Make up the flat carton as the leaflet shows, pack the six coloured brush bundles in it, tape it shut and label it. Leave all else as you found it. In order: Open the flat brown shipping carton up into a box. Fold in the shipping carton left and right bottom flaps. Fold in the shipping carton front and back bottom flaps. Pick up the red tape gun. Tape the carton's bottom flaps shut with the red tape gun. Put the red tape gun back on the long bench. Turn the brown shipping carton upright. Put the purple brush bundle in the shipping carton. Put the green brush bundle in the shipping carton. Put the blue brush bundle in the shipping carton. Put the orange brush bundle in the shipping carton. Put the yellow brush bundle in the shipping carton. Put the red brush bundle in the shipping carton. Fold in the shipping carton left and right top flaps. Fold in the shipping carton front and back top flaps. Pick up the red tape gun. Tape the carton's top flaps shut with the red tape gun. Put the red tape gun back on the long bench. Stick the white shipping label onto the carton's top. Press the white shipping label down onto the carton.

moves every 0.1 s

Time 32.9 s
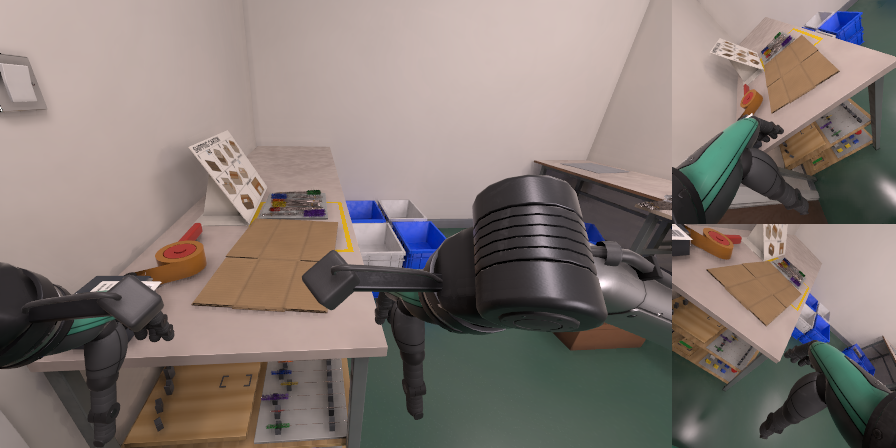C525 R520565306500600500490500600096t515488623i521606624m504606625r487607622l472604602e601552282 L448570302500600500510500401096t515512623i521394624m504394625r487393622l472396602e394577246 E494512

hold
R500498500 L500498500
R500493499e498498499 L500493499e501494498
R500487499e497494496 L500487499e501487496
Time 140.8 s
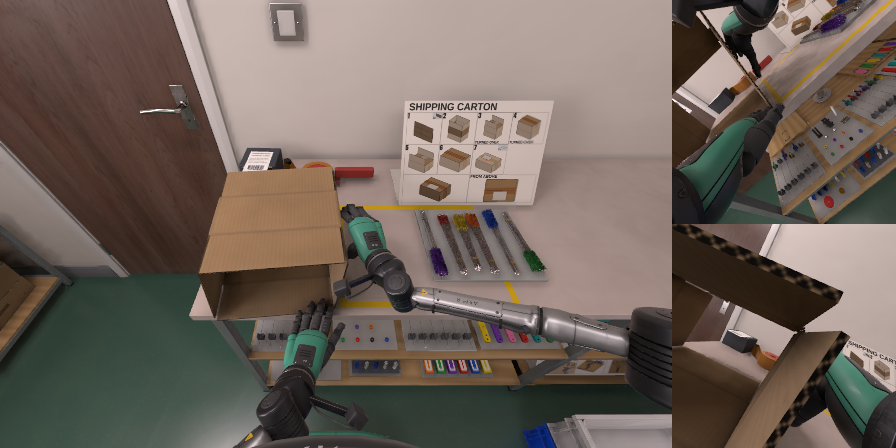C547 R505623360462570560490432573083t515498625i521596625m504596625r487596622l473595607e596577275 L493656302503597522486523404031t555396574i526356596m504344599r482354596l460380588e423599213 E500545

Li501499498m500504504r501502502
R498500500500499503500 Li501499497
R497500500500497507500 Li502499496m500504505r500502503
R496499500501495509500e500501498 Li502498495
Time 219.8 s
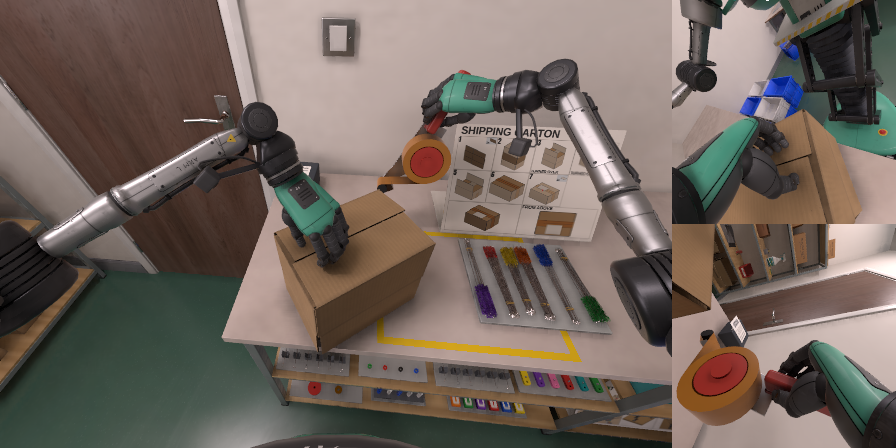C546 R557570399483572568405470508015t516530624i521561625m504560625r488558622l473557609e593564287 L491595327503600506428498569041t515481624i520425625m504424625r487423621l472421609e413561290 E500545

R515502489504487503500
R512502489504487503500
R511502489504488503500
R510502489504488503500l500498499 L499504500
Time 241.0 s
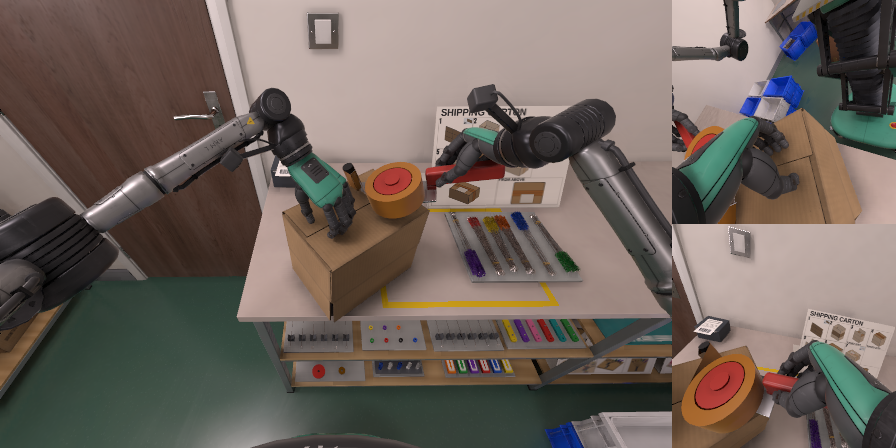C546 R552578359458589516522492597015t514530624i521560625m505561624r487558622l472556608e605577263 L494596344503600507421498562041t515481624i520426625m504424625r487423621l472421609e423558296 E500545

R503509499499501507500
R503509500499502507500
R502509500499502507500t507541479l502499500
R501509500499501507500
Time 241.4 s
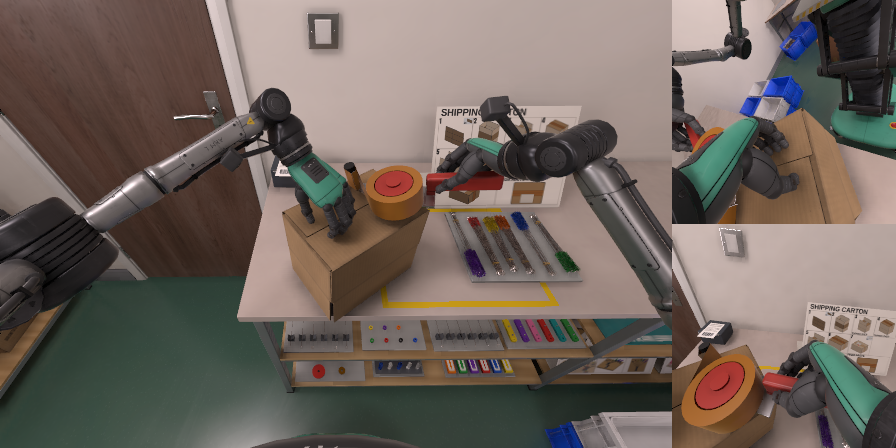C546 R552582359450585517525495597015t514530624i521560625m505561624r487558622l472556608e605580259 L494596344503600507421498562041t515481624i520426625m504424625r487423621l472421609e423558296 E500545

R501509500500501507500e502503491
R501509500500501507500
R502510500499501506500
R501510500499501507500
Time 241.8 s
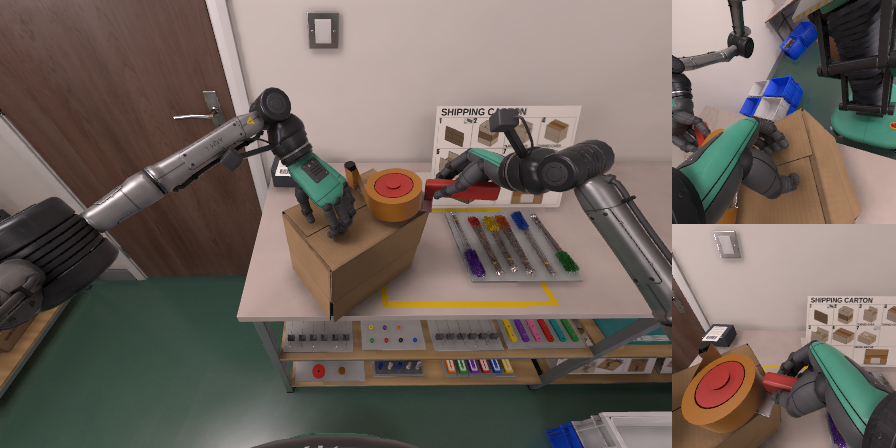C546 R553586359442580517526498597015t514530624i521560625m505561624r487558622l473556609e606582255 L494596344503600507421498562041t515481624i520426625m504424625r487423621l472421609e423558296 E500545

R501510499499501507500t508541479
R501510499499501507500
R501511500499501507500
R501511500499501507500
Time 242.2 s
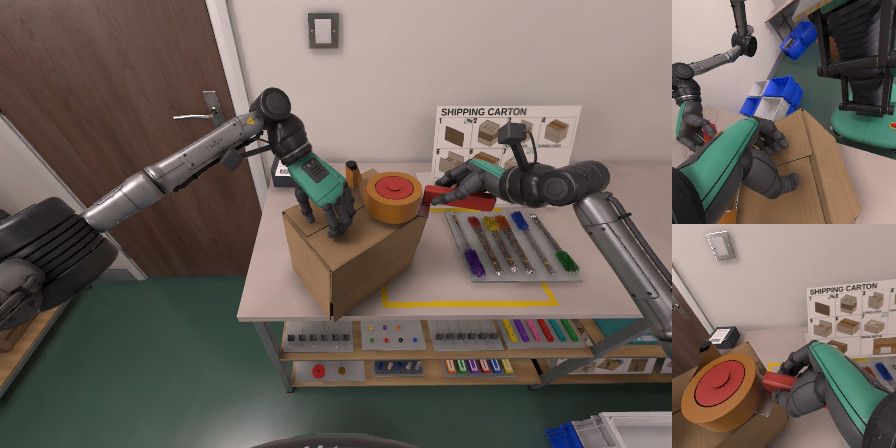C546 R553590359435574517527502596015t515530624i521561625m505561624r488558622l473556608e605584251 L494596344503600507421498562041t515481624i520426625m504424625r487423621l472421609e423558296 E500545

R500510500499501507500
R500506500
hold
R500500500500500500500
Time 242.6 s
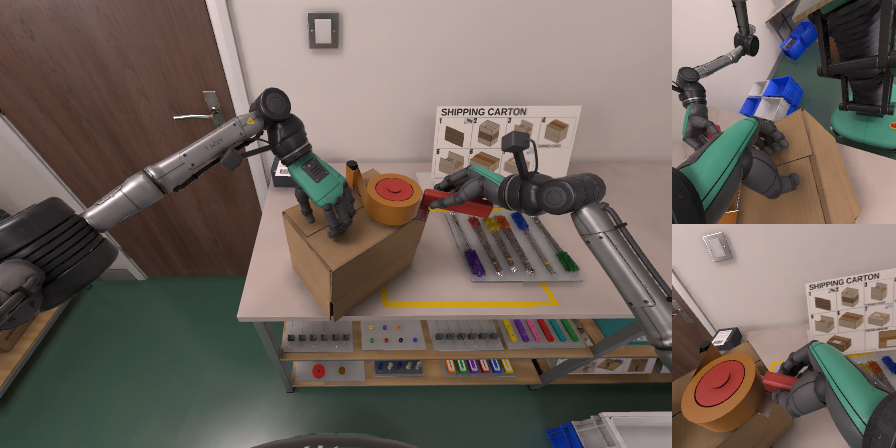C546 R553592358431570518528503596015t515530624i521561625m505561624r488558622l473556608e604586249 L494596344503600507421498562041t515481624i520426625m504424625r487423621l472421609e423558296 E500545

hold
hold
R499500501t505531487i499486494m500492497r500497499l501500500
Rt502511497i500495498m500497499r500499500l501500500
R500500500t500499500i500501500m500501500r500501500l500501500
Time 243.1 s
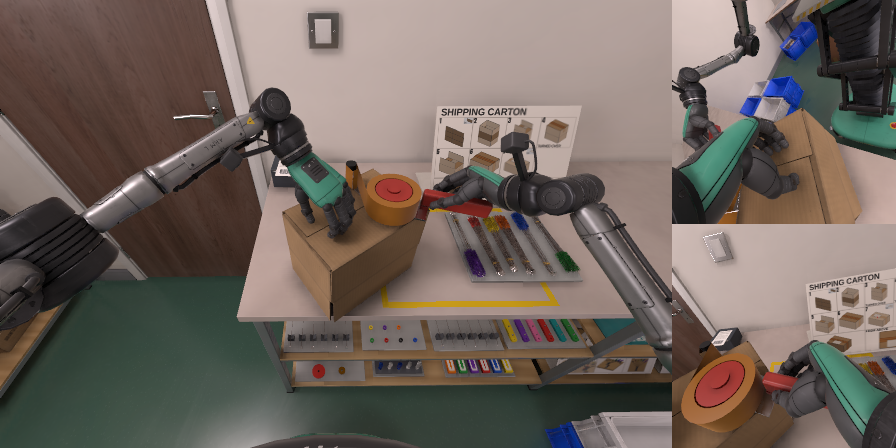C546 R553592359431570518528503596016t515530624i521561625m505561624r487558622l473556609e604586249 L494596344503600506421498562041t515481624i520426625m504424625r487423621l472421609e423558296 E500545

Rr500501500l500501500
Rt500499499i500502500m500502500r500502500l500502500
Rt501499499i500503500m500502500r500503500l500503500
Rt501495499i500506500m500506500r500508500l500508500
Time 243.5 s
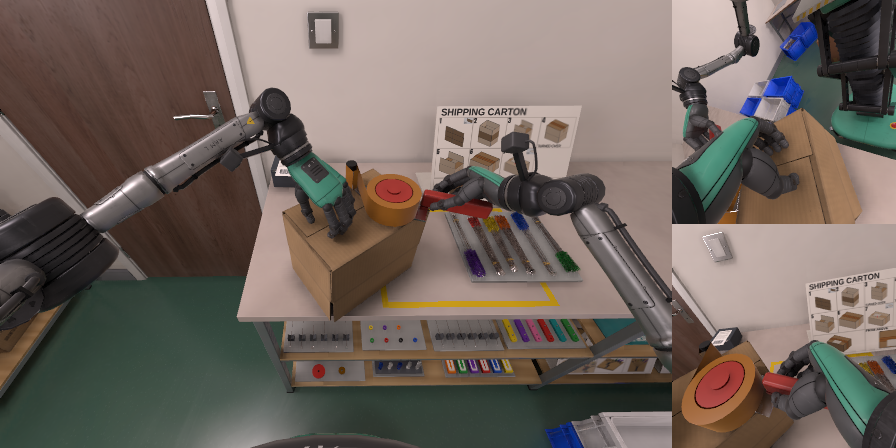C546 R553593358431570518528503596021t515527624i521563625m505563625r487561622l472558609e604586249 L494596344503600506421499562041t515481624i520426625m504424625r487423621l472421609e424558296 E500545

Rt501490500i500511500m500511500r501515499l500514501
Ri500511500m500512500l499514501
Rm500507500r500509500l500513500
Rt500498500l501508500
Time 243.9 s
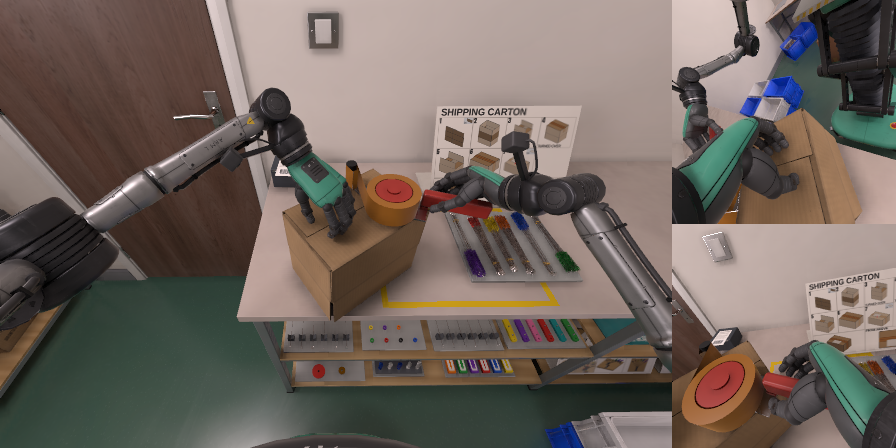C546 R553592358431570518528503596042t515518624i521575625m505575625r488575621l472573610e604586249 L494596344503600506421499562041t515481624i520426625m504424625r487423621l472421609e424558296 E500545

hold
Rt500501500
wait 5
R500500501
hold
hold
hold
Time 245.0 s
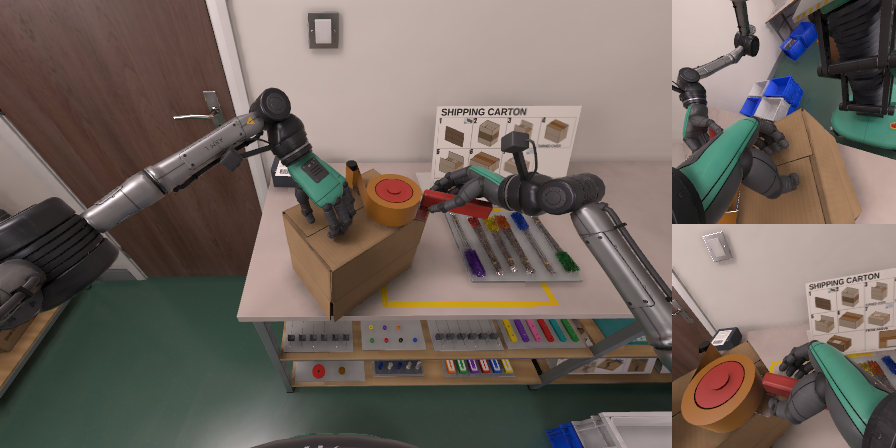C546 R553592359431570518528503596042t515518624i521576625m505575625r487576622l473578610e604586249 L494596344503600506421499562041t515481624i520426625m504424625r487423621l472421609e424558296 E500545

R502501501495498498500t500494500i500506500m499507500r500506500l500506500
R505502502489496496500t500488500i500512500m499512500r500512500l500512499
R506502502487496496500t500483500i500516500m500517500r500516500l500512499
R505503501487496496500t500482500i500517500m500517500r500517500l500512497
